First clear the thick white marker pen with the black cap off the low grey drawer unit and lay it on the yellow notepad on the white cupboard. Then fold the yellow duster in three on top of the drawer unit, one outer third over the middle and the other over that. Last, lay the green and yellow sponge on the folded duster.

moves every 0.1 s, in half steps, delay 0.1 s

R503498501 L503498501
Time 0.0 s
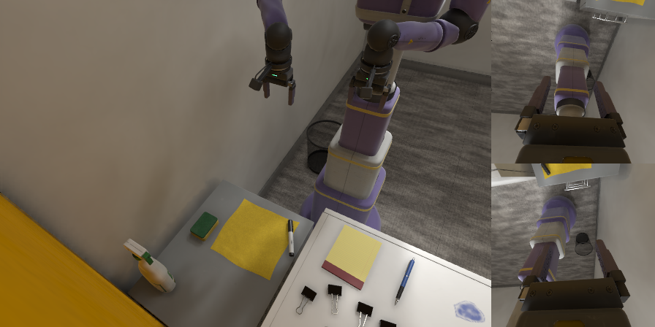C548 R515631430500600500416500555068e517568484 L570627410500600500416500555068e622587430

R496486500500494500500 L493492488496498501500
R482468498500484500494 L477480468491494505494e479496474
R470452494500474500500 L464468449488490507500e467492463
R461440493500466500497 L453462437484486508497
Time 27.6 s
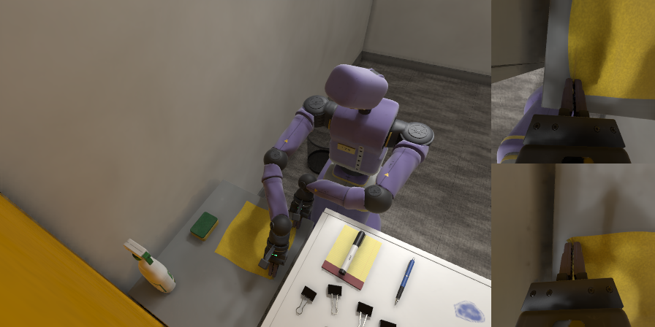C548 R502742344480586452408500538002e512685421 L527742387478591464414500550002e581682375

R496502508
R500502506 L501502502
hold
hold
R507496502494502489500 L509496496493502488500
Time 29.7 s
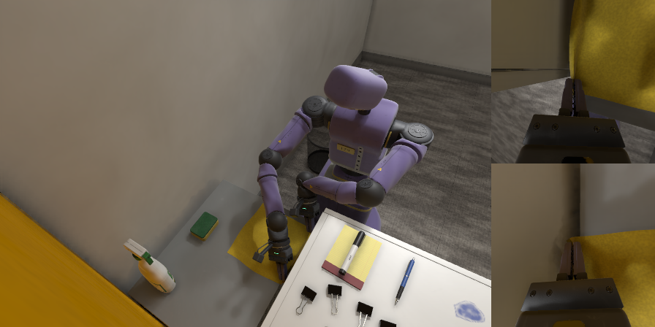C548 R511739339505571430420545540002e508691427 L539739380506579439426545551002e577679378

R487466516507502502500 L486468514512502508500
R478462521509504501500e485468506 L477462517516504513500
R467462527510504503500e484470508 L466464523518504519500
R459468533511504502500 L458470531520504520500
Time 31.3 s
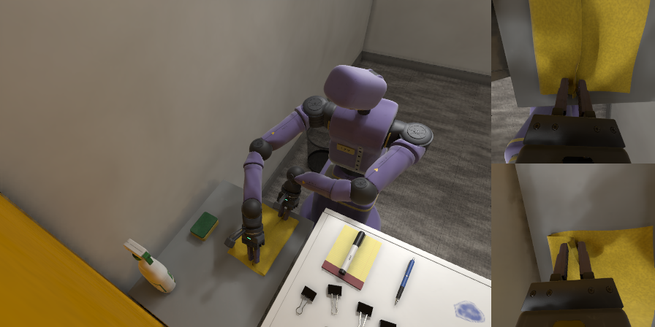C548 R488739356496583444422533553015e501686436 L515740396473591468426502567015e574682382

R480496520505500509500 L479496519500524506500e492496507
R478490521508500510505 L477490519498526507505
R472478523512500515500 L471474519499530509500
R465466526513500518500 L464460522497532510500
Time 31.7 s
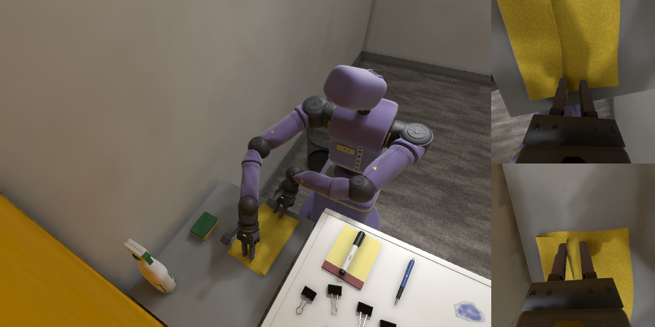C548 R482738359491585448420526555020e500685438 L510739400465589472438500579020e572681384

R456462531515500518500e495470498 L455458528495532510500
R453466535516500520500 L452464531495534510500
R458476531513500518500 L457478529494534513500
R468488523509500514500 L469490520494528513500
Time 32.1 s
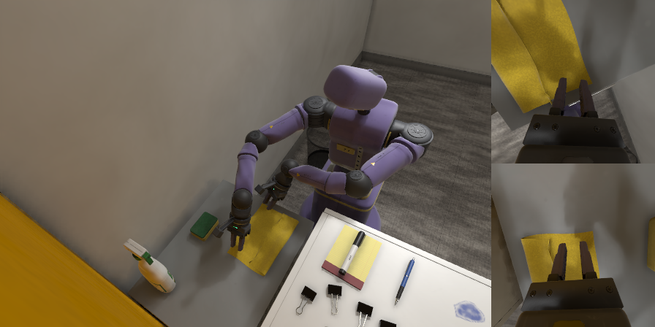C548 R472731366479588457418508556020e497679440 L500731406453586481460499592020e570678387

R485494512505500509500 L485496510496518508500
R498496507 L497498503498508505500
L503498501499504503500
hold
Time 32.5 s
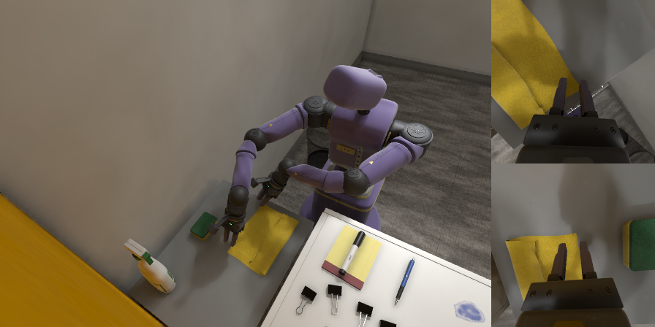C548 R468730369473588461417500556020e497678440 L495730408445582486474500597020e569679388

L503498501
hold
R504504500 L504504505
R502524499 L504524518500498500500
R501544497 L506542528
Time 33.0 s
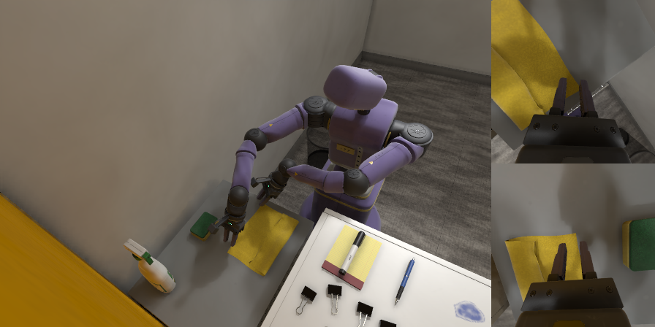C548 R468731369473588461417500557020e497678440 L495730409444582486475500597020e569679388

R502544499 L505544519
R503534503 L504534505
R503522503 L504522500
R505512502 L504514500
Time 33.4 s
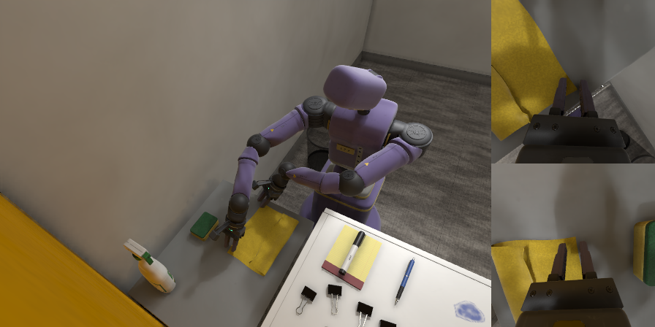C548 R467740368473588461418500557020e499683438 L495740412445582485474500597020e568685392

R506506504 L504508500e502516506
R505504502500502500495 L504504500500500500495
R507504502 L504506499
R509504501500500500490 L504506494500500500490
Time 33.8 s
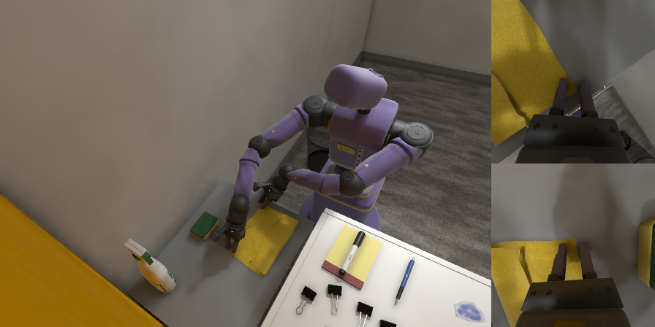C548 R467742368473588461418500557020e500684437 L496741413444582485474500597020e569687392

R506504500 L504506494
R506504500500500500497 L502506495501500497497
R508504499 L504506494
R508504499502500499495 L505506496502500499495
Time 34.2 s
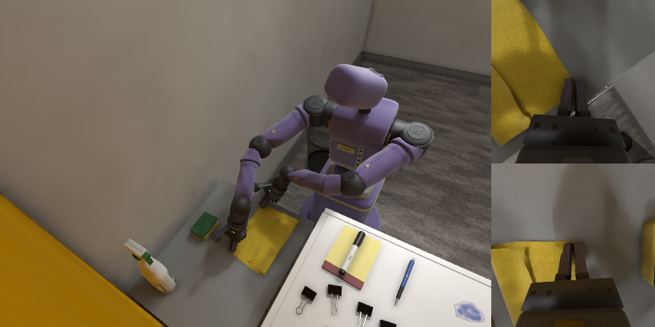C548 R468742367473588461418501557005e500684437 L496741411444582485475500597004e569687392

R508504499 L504506494
R508504499 L504504494
hold
R506502500
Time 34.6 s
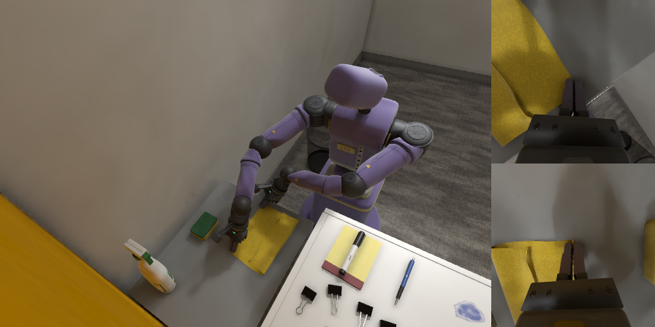C548 R469742367473588461418500557002e500684436 L496741411444582486475499597002e569687391

hold
hold
R504500500 L503502497
R506488500501500502500 L507488495501494497500
R512472498 L511472494504486499500
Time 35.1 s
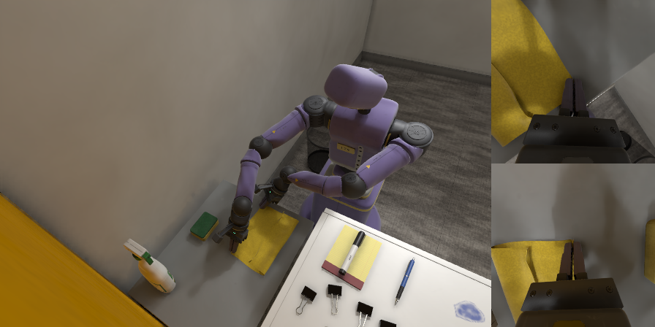C548 R469742367473588461418500557002e500684436 L496741410444582486475499597002e570687391

R519458493503500501500 L520458490504480500500
R524454491 L525458486506476500500
R519470493501500502500 L517474489504482500500
L507490497
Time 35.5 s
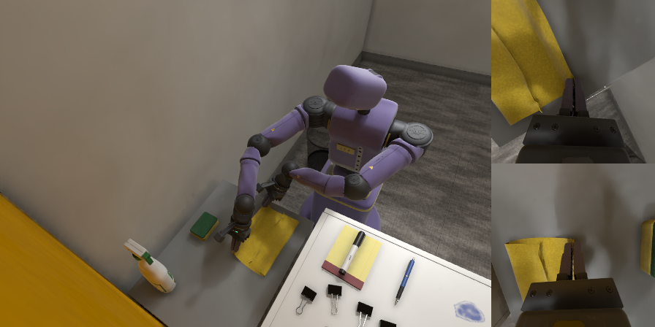C548 R472734364473589462418499557002e500680436 L499734408447583481461496592002e571683387

R503498503
hold
hold
R522484490501500502500 L526484488504486499500
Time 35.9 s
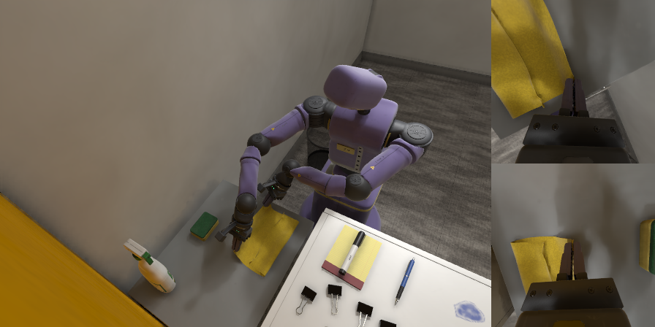C548 R473733364472588463418498557002e500680436 L500733407448583480458495591002e571683387

R540470476 L547472476508470499500
R551474470503500501500e519486465 L557476470509464501500e525490463
R555486469503500501500e523490459 L560486467509464501500e529494463
R554496467 L562498466509464501500e532504466
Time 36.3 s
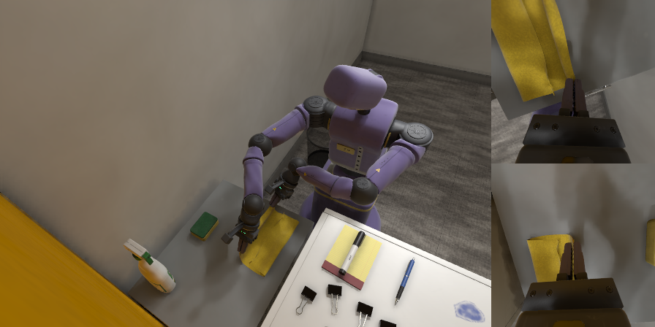C548 R479729359471589464418497557002e501677432 L508729403451584475443491582002e575681381

R552508468501498502500 L563510468507464502500
R549522471503498503500 L558522472507464502500
R542530476 L550532475507464502500
R532534482501500502500 L540536481506464504500
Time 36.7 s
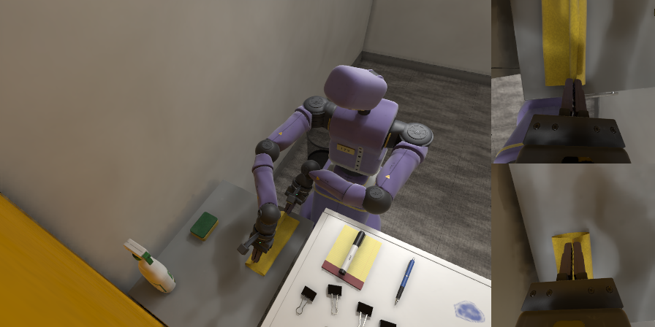C548 R491731352471589465418495557002e507678424 L521731396457585468424485563002e582684374

R525534486501500502514 L530536489506466504514
R517522494499500503512 L521524494504480500512
R510508498499500503510 L514510497502494499513
R510504498 L509504496
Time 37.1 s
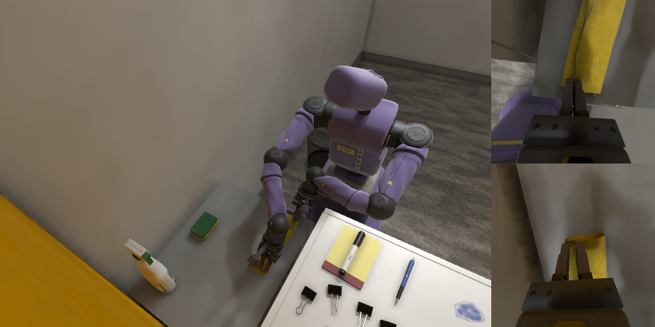C548 R496739348469589466418493557016e513682419 L527738392463585462412481544003e586690373

R512502498 L512504493
R518500496499500498500 L516502492499500498500
R524498491499500496500 L520500490496498495500e507492491
R526496488497500497500 L521498488495498493500
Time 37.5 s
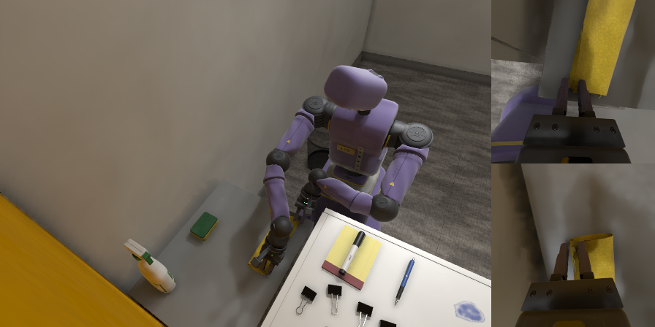C548 R498740346470589466418494557015e515683418 L529739391464585462412482544015e588690372

R524490489497500497506 L521490488495500493506
R518464496497500497500 L516466492495500493500
R513438500497500497500 L509440495495500493500
R502424506497500497500 L501424502495500493500
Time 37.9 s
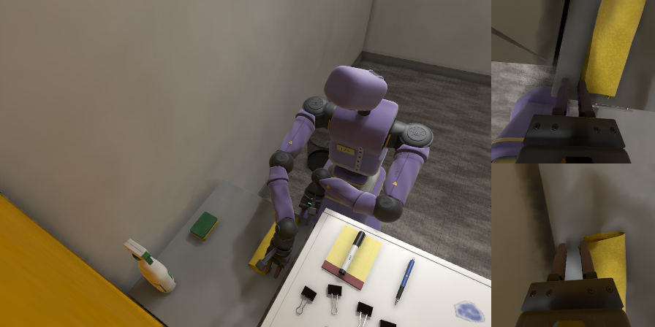C548 R502736343472589464418497557021e517682416 L533736388468586459411488544015e589687370

R495420508499500496500e486460508 L494420507497500493500e482452504
R492434512e491464505 L492434507e482458504
R495452508 L492452507
R498474505 L497474503
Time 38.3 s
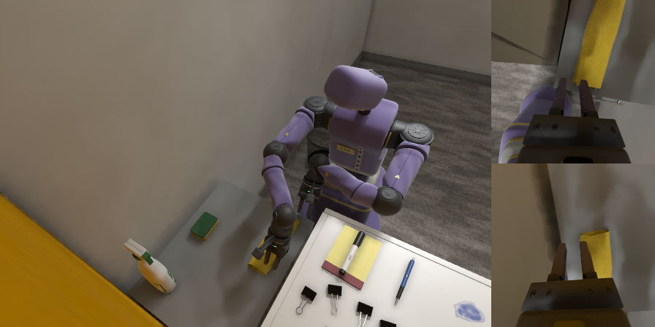C548 R501720344474589463418500557021e512673419 L532720389472586457411493544021e586677370

R501490504 L500490500
hold
L503498501498500501500
hold
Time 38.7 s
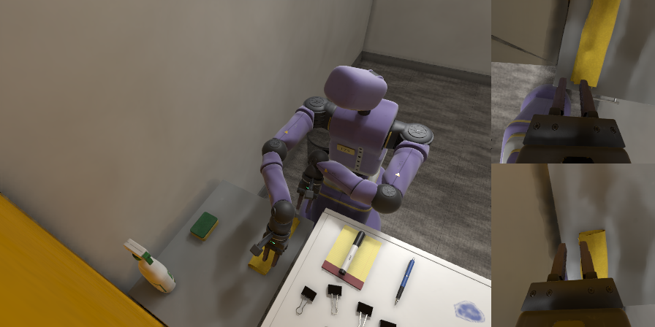C548 R501717345474589463418500557021e512671419 L532717389472586458411493544021e585676370

hold
R481500522498500501507 L511492502509500495500
R457502544496498501514 L527482503517500489500
R440504557 L549472499523502487500e540478474
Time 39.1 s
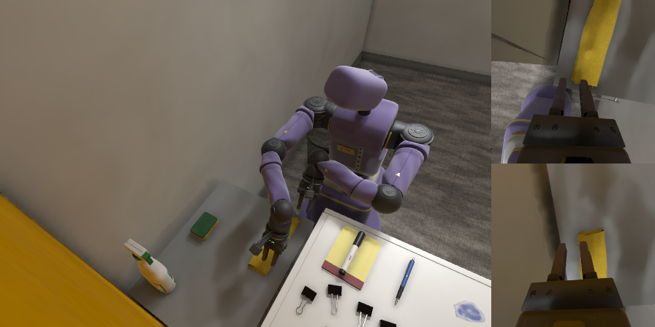C548 R499717346474589463418500557021e510672421 L533716389474587459410493544021e585675370

R430506565498498501515 L571462495524502485500e555464469
R427506568 L581458495524502485500e565460469
R425506569501500502508 L586460495522502483500e569460474
R425506567501500502500 L588462495522500483500
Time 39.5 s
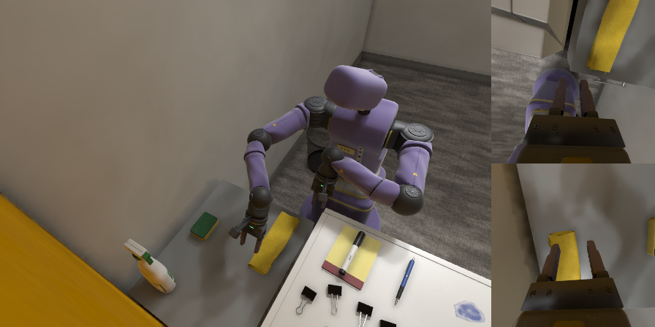C548 R483719360474588460417501556042e499673435 L546708388483595476411495545021e597668364

R425508567498500501507 L587464493523500483500
R427508568 L573476496523500483500
R427508568499500503507 L555488499520500484500
R425508567 L532496501513500489500
